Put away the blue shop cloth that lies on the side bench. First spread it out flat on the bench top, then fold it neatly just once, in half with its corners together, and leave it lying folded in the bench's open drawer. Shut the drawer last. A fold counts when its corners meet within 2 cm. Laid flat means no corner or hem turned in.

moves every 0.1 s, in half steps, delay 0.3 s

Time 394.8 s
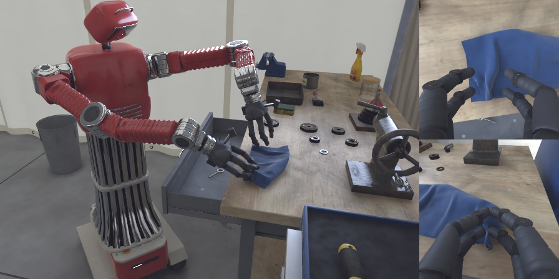C527 R536639471586550498497500400000t518496648i518506649m482504646r482488647e409613505 L552636518532594487460501408045t518531647i518469647m482469647r482531647e532578608

L491524503497486501500t500495500i500505500m500506500r500494500e499502496
L492522504498490499500t500495500i500505500m500506500r500494500
L495514503t500498499m500503499r500497499
L497514501500498500500t500493498i500509498m500509497r500491497
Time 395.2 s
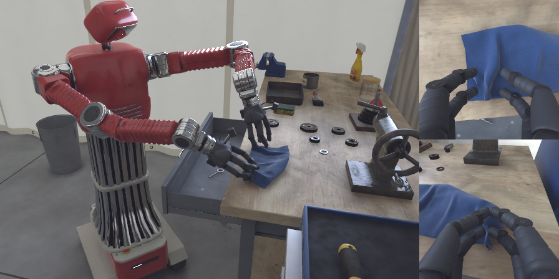C527 R536639471586550498497500400000t518496648i518506649m482504646r482488647e409613505 L551640519532594489467500406032t518524647i518475647m482474647r482525647e532579607

L499514502t500499500i500502500m500502500r500499500
L499508502t500498500i500504499m500505499r500496499
Lt500502501i500498501m500498501r500503501
hold
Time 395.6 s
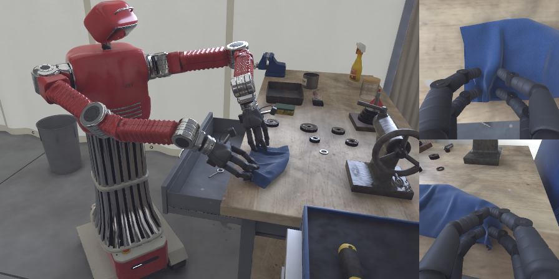C527 R536639471586550498497500400000t518496648i518506649m482504646r482488647e409613505 L550644519533594490470500404020t518518645i518482646m482481645r482518645e532579607

Lm500497502
Lm500497502
Lm500496501r500501501
Lm500496501
Lt500503500i500496500m500493501r500503500
L501500504t500507500i500493500m500489501r500508500
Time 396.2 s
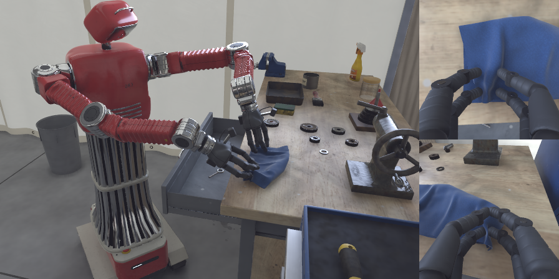C527 R536639471586550498497500400000t518496648i518506649m482504646r482488647e409613505 L550644519533594490470500404023t518520646i518480647m482481646r482520646e532580607

L502500507t500510500i500490500m500484500r500513500
L501500509t500508500i500492500m500484500r500513500
L501498509m500486500r500511500
L502500507m500489500r500509500
L502500507
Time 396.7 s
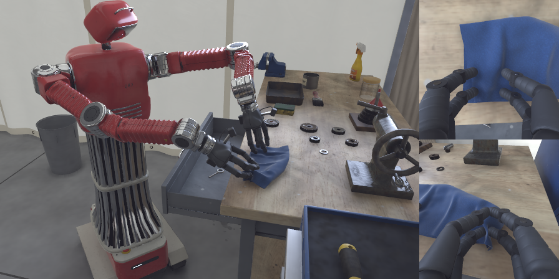C527 R536639471586550498497500400000t518496648i518506649m482504646r482488647e409613505 L550644520533594490470500404039t518528646i518473647m482472646r482528646e532580607

L500498506m500499500r500503500
L500498506m500502501r500501501
L500500506m500505501r500499501
L500500506m500505501r500498501
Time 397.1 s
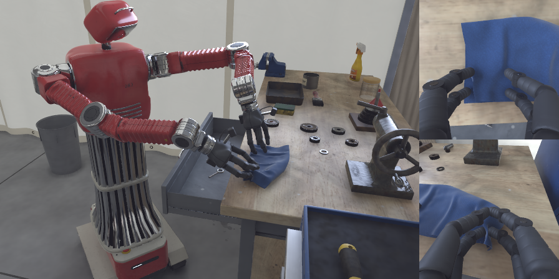C527 R536639471586550498497500400000t518496648i518506649m482504646r482488647e409613505 L551645521533594490470500404045t518531646i518469647m482461646r482536646e532580608

L501500504m500506500r500496501
Lm500506500r500495500
Lr500494500
Lr500493500
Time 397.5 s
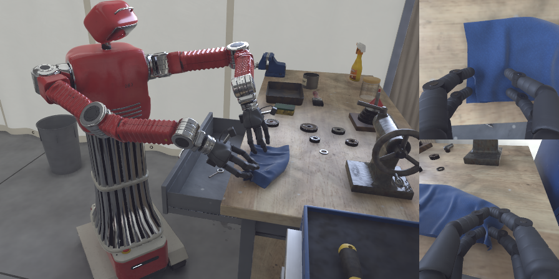C527 R536639471586550498497500400000t518496648i518506649m482504646r482488647e409613505 L551644522533594490470500404045t518531646i518469647m482464647r482537647e532580610

Lm500502500r500493500
Lr500494500
Lr500494500
Lr500495499
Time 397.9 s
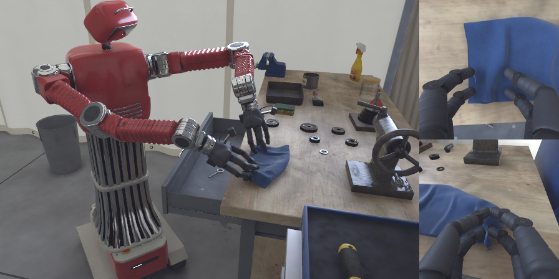C527 R536639471586550498497500400000t518496648i518506649m482504646r482488647e409613505 L551644522533594489470500404045t518531646i518469647m482469647r482534647e532580610

L499498502500500500500m500501499
L499492502
L502484501
L503472499503500499500m500499500r500501500
L502466494r500502500
L501466492r500503500
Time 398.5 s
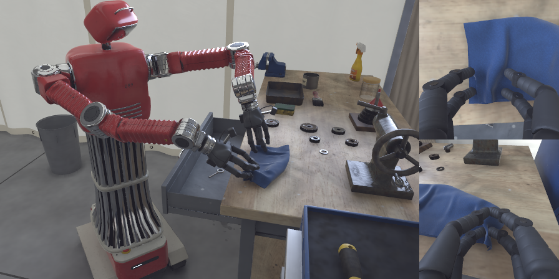C527 R536639471586550498497500400000t518496648i518506649m482504646r482488647e409613505 L551644522532594490470500404045t518531646i518469647m482470646r482528646e532580610

L503470490
L502478492
hold
hold
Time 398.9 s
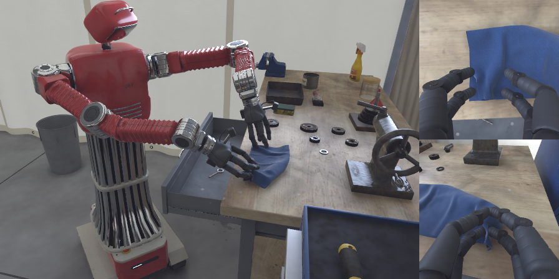C527 R536639471586550498497500400000t518496648i518506649m482504646r482488647e409613505 L551639521533594491471501404045t518531646i518469647m482470646r482529646e532578608

hold
hold
hold
hold
hold
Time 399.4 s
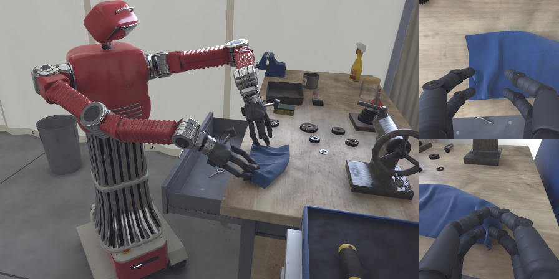C527 R536639471586550498497500400000t518496648i518506649m482504646r482488647e409613505 L552636519533594491470501404045t518531646i518469647m482470646r482531646e531577607

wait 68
L496508499498504499500
L493518496498510499500
L491524495500510500500
L493524496499508502500
L494520498
L497516501498502499500
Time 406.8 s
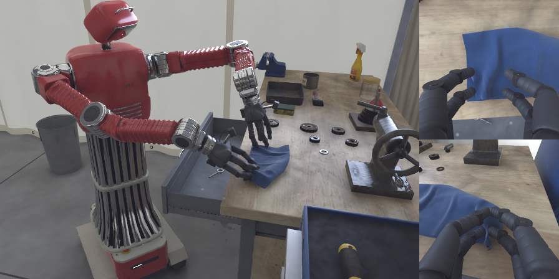C527 R536639471586550498497500400000t518496648i518506649m482504646r482488647e409613505 L551639519533594489467500405045t518531646i518469647m482470646r482531646e531578607

L499510504
L501506509
L502502513
L501500515
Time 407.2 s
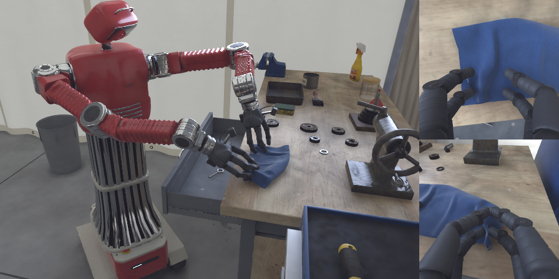C527 R536639471586550498497500400000t518496648i518506649m482504646r482488647e409613505 L550643518532594487464500407045t518531646i518469647m482470646r482531646e532580607

L503500511m500498501
Lr500500501
Lm500496501
hold
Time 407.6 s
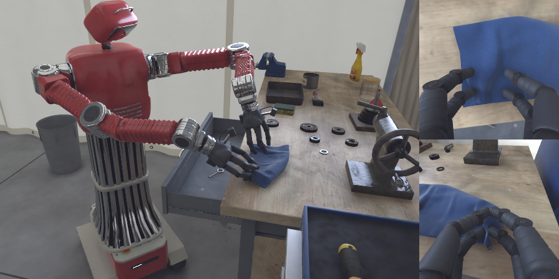C527 R536639471586550498497500400000t518496648i518506649m482504646r482487647e409613505 L551644520532594487464500407045t518531646i518469647m482471646r482531646e532581609

Lm500496501r500499500
L499500502m500496501
Lm500496501
Lt500497500i500503500m500501501r500497500
Lt500495500i500505500m500504501r500495500
Li500505500m500504500r500495500
Lt500495500i500505500m500505500r500494500
Lt500495500i500505500m500505500r500494500
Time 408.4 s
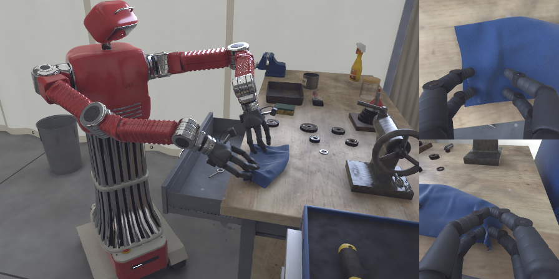C527 R536639471586550498497500400000t518496648i518506649m482504646r482487647e409613505 L551644520532594487464499407044t518530646i518470647m482471646r482531647e532581610

Lt500495500i500505500m500505500
Lt500495500i500505500m500505500r500494499
Lt500495500i500505500m500505500r500493499
Lt500495500i500505500m500505500
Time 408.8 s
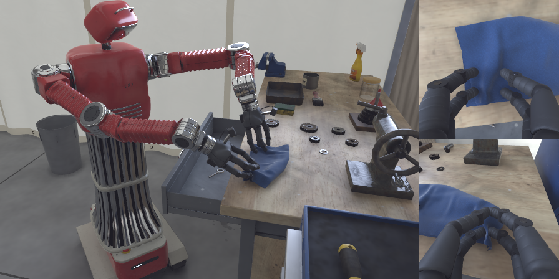C527 R536639471586550498497500400000t518496648i518506649m482504646r482487647e409613505 L551644520532594487464500407031t518523646i518476647m482475647r482527647e532581610

Lt500495500i500505500m500505500r500494500
Lt500495500i500505500m500504500r500495500
Lt500495500i500505500m500504500r500495500
Lt500495500i500505500m500504500r500494499
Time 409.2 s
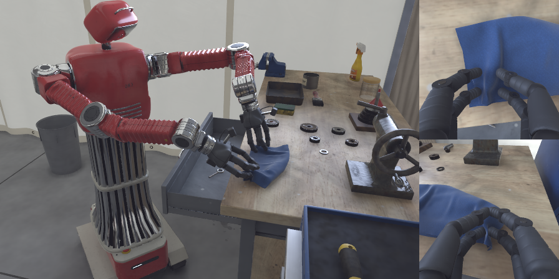C527 R536639471586550498497500400000t518496648i518506649m482504646r482487647e409613505 L551644521532594487464500407019t518517646i518482647m482480646r482522647e532581610

Lt500495500i500505500m500504500r500494499
Lt500495500i500505500m500504500r500494499
L501502503t500495500i500505500m500504500r500494500
Lt500495500i500505500m500504500
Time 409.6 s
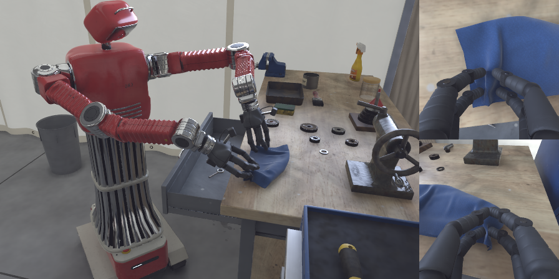C527 R536639471586550498497500400000t518496648i518506649m482503646r482487647e409613505 L551644520532594487464499407007t518511646i518488647m482485646r482519647e532581610

L500504500t500495500i500506500m500504501r500495500
Lt500495499i500507499m500504500r500494499
Lt500495499i500508498m500504500r500494499
L501506503m500504500r500494499
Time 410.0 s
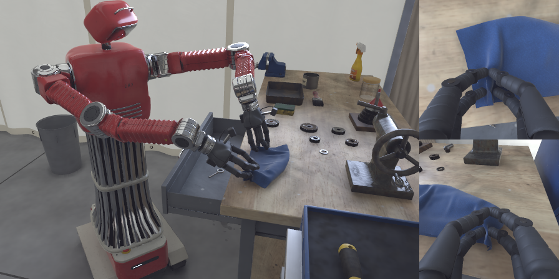C527 R536639471586550498497500400000t518496648i518506649m482503646r482487647e409613505 L551644521532594487464499407000t518505647i518492647m482489646r482515647e532581610

Li500507498m500504501r500494500
Lm500504501r500497500
Lt500496498i500506498m500501500
Lt500490495i500514493m500509495r500489495
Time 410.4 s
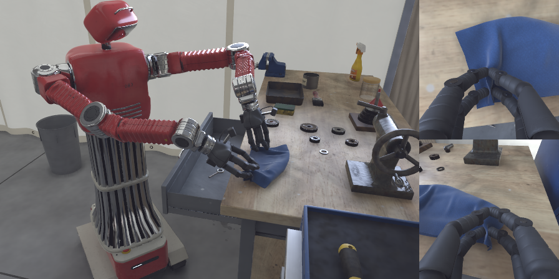C527 R536639471586550498497500400000t518496648i518506649m482503646r482487647e409613505 L551644520532594487464499407000t518505648i518493649m482493646r482512647e532581610

Lt500484492i500523488m500517491r500480491
L501506503t500480489i500529483m500523487r500474486
hold
Lr500475487
L500504500
L499506496
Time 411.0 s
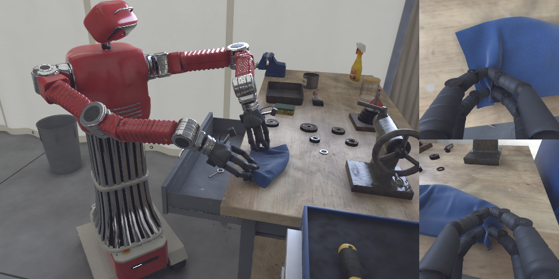C527 R536639471586550498497500400000t518496648i518506649m482503646r482487647e409613505 L551644520532594487464499407000t518503647i518493648m482495646r482511647e532581610

L500506494
L498504493
L497506495
L497506495
L498506493
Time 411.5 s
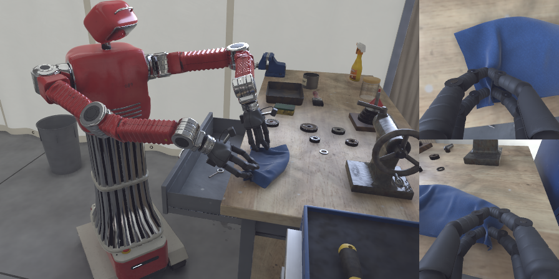C527 R536639471586550498497500400000t518496648i518506649m482504646r482487647e409613505 L551644519532594487464499407000t518503647i518493648m482495646r482510647e532581609

L496504492
L496506492
L496506492
L496504492
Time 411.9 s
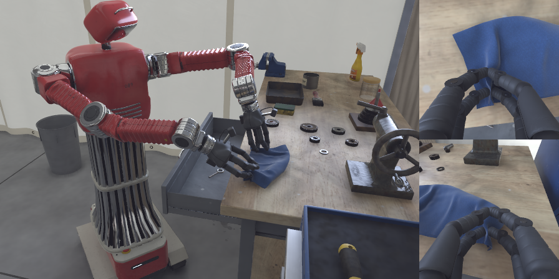C527 R536639471586550498497500400000t518496648i518506649m482504646r482487647e409613505 L550644518532594487464500407000t518503647i518493648m482495646r482510647e532581608

L498504493
L498506493
L497506495
L498504493
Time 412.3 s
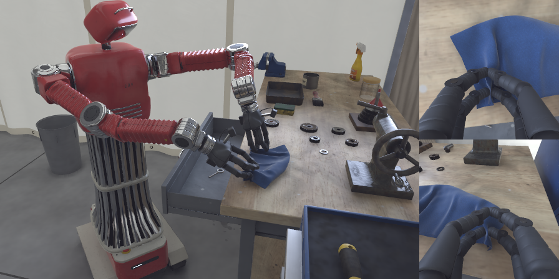C527 R536639471586550498497500400000t518496648i518506649m482504646r482487647e409613505 L550644517532594487464500407000t518503647i518493648m482495646r482510647e532581606

L498504493
hold
L498506499
hold
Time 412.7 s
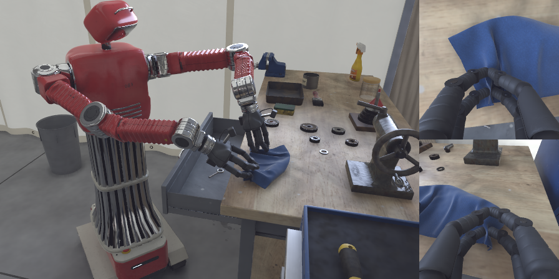C527 R536639471586550498497500400000t518496648i518506649m482504646r482487647e409613505 L550644515532594487464500407000t518503647i518493648m482495646r482510647e531581605

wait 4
R499488502 L498490499
R499476502 L498474499
R497468501 L499456497
R495464503 L496446499500500500500
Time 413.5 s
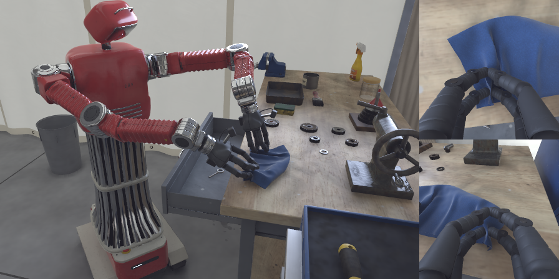C527 R536639471586550498497500400000t518496648i518506649m482504646r482487647e409613505 L550644515532594487464500407000t518503647i518493648m482495646r482510647e531581605

R497466503501498498500 L498450499
R497472501 L500458500
R497484501 L499476502
L497488501
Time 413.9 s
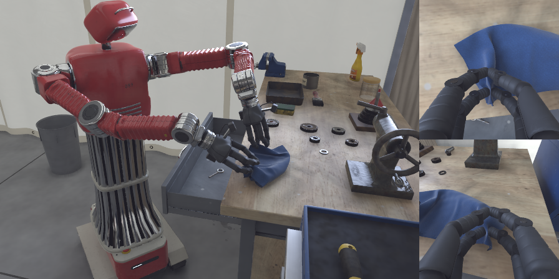C527 R535634471586550498497500400000t518496648i518506649m482504646r482487647e409611504 L549637515532594487464500407000t518503647i518493648m482495646r482510647e531579604

hold
hold
hold
hold
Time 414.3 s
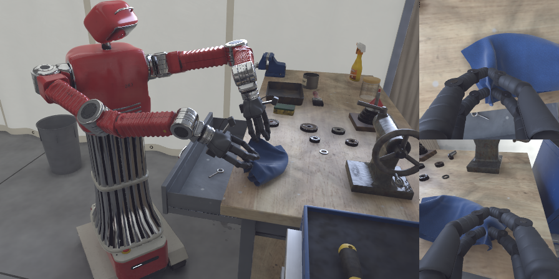C527 R535630471587550499498500400000t518496647i518506649m482504646r482487647e408610503 L549632515532594487464500407000t518503647i518493648m482495646r482510647e530577604

hold
hold
L499498502
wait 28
R499508502 L500510506
R500518500498502499500 L501522509
R502524501 L501530509
R502518501 L499528504503500499500
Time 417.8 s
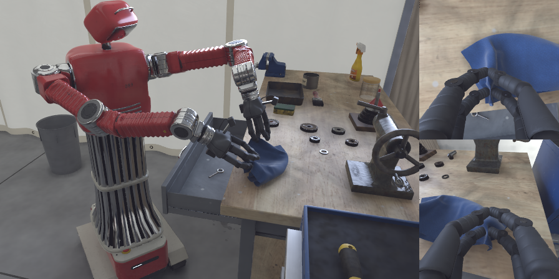C527 R535631471587550499498500400000t518496648i518506649m482504646r482487647e408610503 L549632515532594487464500407000t518503647i518493648m482495646r482510647e530577604

R499514502 L497524497
R499512502 L498520493
R499510502499500502500 L498520493
R501508503 L497518495
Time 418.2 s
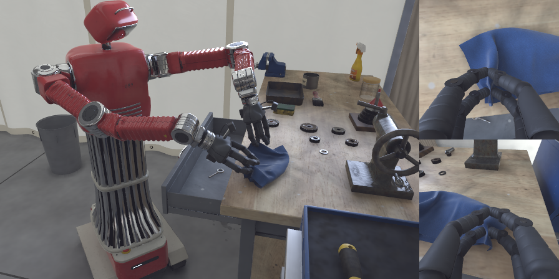C527 R536635471587550497497500400000t518496648i518506649m482504646r482487647e409612504 L550638516532594488464500407000t518503647i518493648m482495646r482510647e531579605

L499510497
hold
R497496501
hold
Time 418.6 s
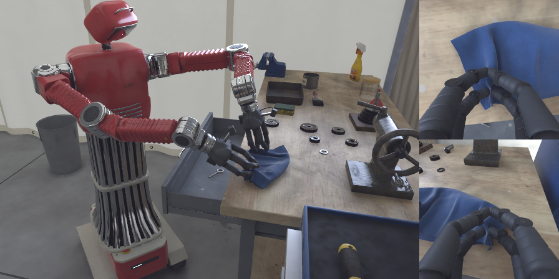C527 R536638471586550497497499400000t518496648i518506649m482504646r482487647e409613505 L549643514532594489464501407000t518503647i518493648m482495646r482510647e531581603

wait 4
Lt500483491i500527485m500521489r500477489
Lt500495495i500513491m500508494r500488493
Lt500511499i500494497m500491499r500504499
Lt500517499i500484498m500483500r500513500
Lt500517500m500482501r500515501
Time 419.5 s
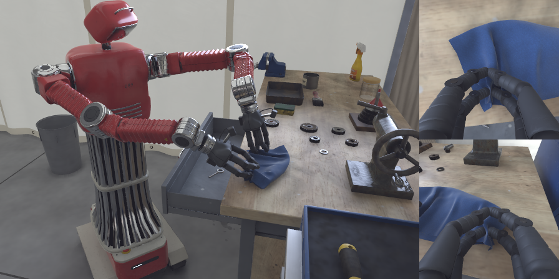C527 R536639471586550497497499400000t518496648i518506649m482504646r482487647e409613505 L550644514532594488464501407000t518503647i518493649m482495646r482510647e531581603

Li500488501m500488501r500510501
Lm500496500
hold
hold
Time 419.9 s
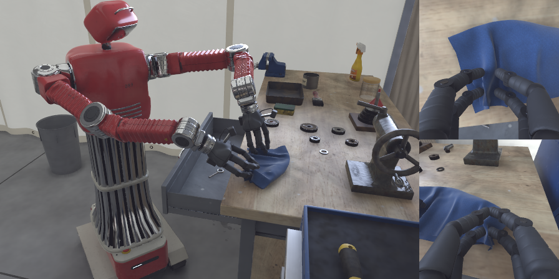C527 R536639471586550497497499400000t518496648i518506649m482504646r482487647e409613505 L550644514532594488464501407021t518519646i518482646m482481646r482520646e531581603

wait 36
L496502501497500501500
L493506502
L495504503
Lm500500501
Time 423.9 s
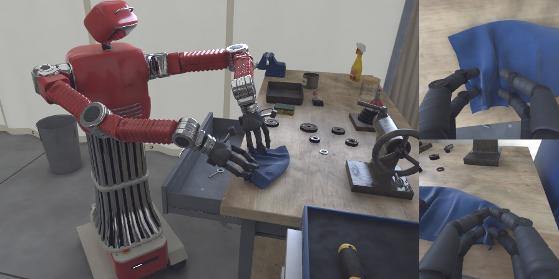C527 R536639471586550497497499400000t518496648i518506649m482504646r482487647e409613505 L549644514532594488464501407030t518523646i518477646m482477646r482523647e531581603

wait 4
Lr500499500
Lt500497500i500504500m500504500r500496500
Lt500496500m500505500r500495500
Li500505500r500495500
L500500500t500496500i500505500m500504500r500495500
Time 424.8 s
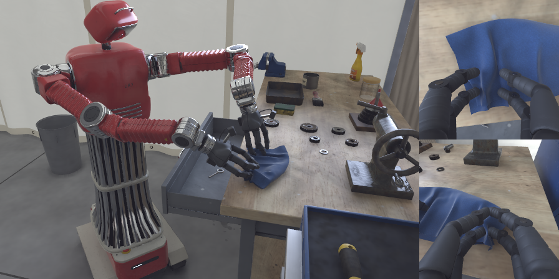C527 R536639471586550497497499400000t518496648i518506649m482504646r482487647e409613505 L549644514532594487464500407030t518523646i518477646m482477646r482523647e531582603

Lt500496500i500505500m500504500r500495500
Lt500496500i500505500m500504500r500495500
Lt500496500i500505500m500504500r500495500
Lt500496500i500505500m500504500r500495500
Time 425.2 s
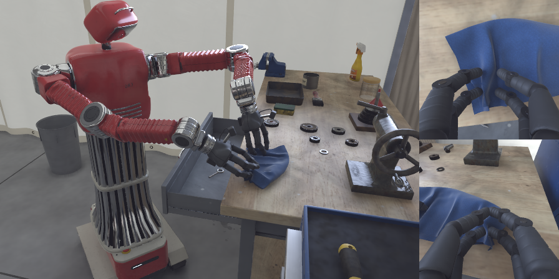C527 R536639471586550497497499400000t518496648i518506649m482504646r482487647e409613505 L549644514532594488464500407020t518519646i518482646m482482646r482517647e531582603

Lt500496500i500505500m500504500r500495500
L499500502t500496501i500505500m500504501r500495500
Lt500496501i500505500m500504501r500495500
Lt500496500i500505500m500504500r500494500
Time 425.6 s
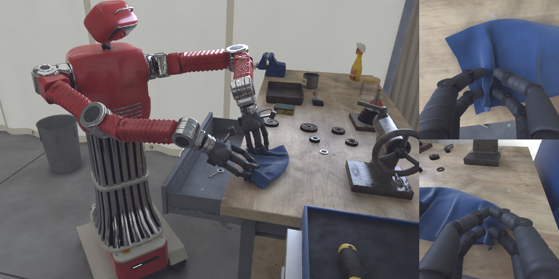C527 R536639471586550497497499400000t518496648i518506649m482504646r482487647e409613505 L549644514532594487464500407009t518513646i518488647m482486646r482512647e531582603

L499504502t500494500i500505500m500505500r500494500
Lt500494500i500506500m500506500r500493500
Lt500494500m500501500r500493499
L501506503t500496498i500506497m500505498r500493497
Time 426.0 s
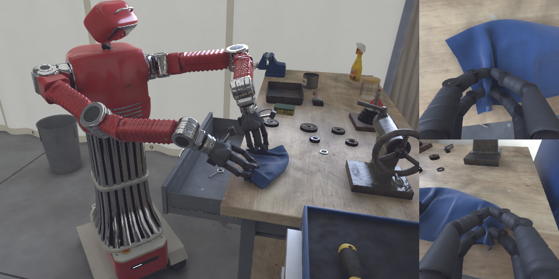C527 R536638471586550497497499400000t518496648i518506649m482504646r482487647e409613505 L549644514532594487464500407000t518509647i518494647m482489647r482508647e531582603

Lt500489494i500516492m500516493r500484492
Lt500483491i500524487m500524489r500476487
Lt500481490i500528484m500528486r500472484
L501506503
hold
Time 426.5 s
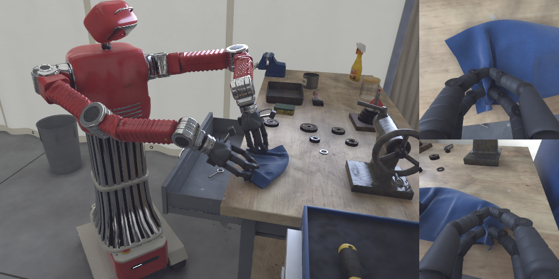C527 R536639471586550497497499400000t518496648i518506649m482504646r482487647e409613505 L548644514531594487464499407000t518505647i518495648m482490647r482505648e531582603

hold
L502506501
L500506500
hold
L500506500
hold
L500504500
L501506498
hold
L498504499
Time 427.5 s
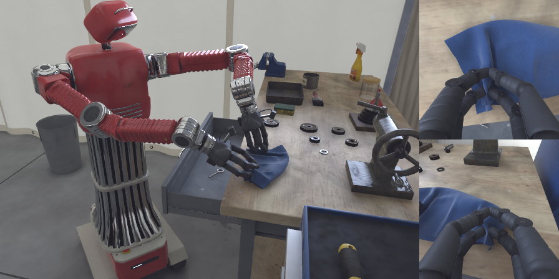C527 R536638471586550497497499400000t518496648i518506649m482504646r482487647e409613505 L549644513531594487464500407000t518505647i518495648m482490647r482505648e531582603

hold
L500506500
hold
hold
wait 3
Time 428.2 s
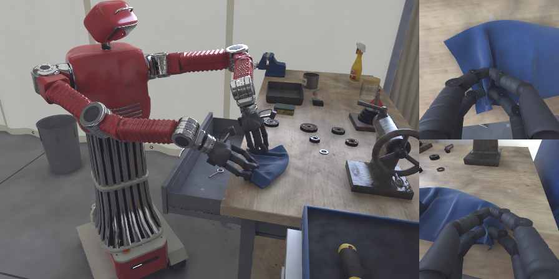C527 R536638471586550497497499400000t518496648i518506649m482504646r482487647e409613505 L549644513531594487464500407000t518505647i518495648m482490647r482505648e531582602

R499490502 L499494502
R499482502 L499480502
R497472501 L499466502
R497466503 L499454504
R497464503501498498500 L499452504
R499468504 L499454502
R497472501 L499460502
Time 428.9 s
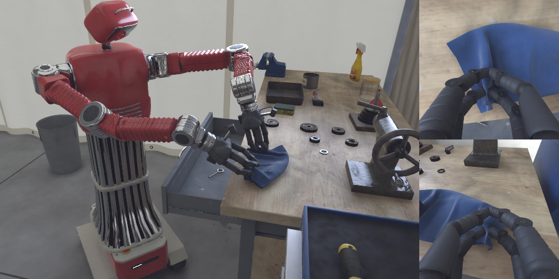C527 R536636471586550497497499400000t518496648i518506649m482504646r482487647e409612504 L549641513531594487464500407000t518505647i518495648m482490647r482505648e531581602

R497476503 L499466502
R497486503 L499482502
R499494502502500501500 L499492502
hold
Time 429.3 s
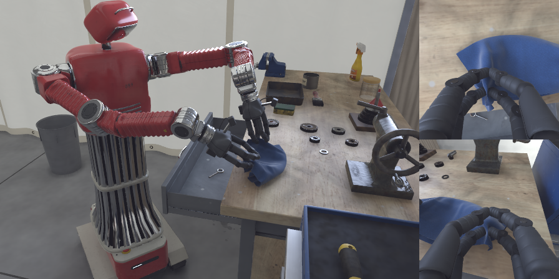C527 R535629471587550498498500400000t518496648i518506649m482504646r482487647e409610503 L549632513532594487464500407000t518505647i518495648m482490647r482505648e530577603

R499496502500500500500
hold
hold
hold
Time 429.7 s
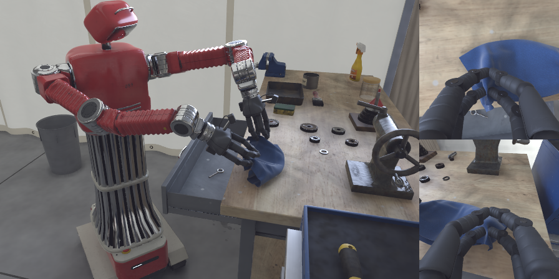C527 R535628471587550499498501400000t518496648i518506649m482504646r482487647e409609503 L549630513532594488464500407000t518505647i518495648m482490647r482505648e530577603

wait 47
R499480504 L499478504
R498458506499500497500 L498458506499502497500
R497432510 L498432508499504497500
R496418511499500497500e495464490 L494418513
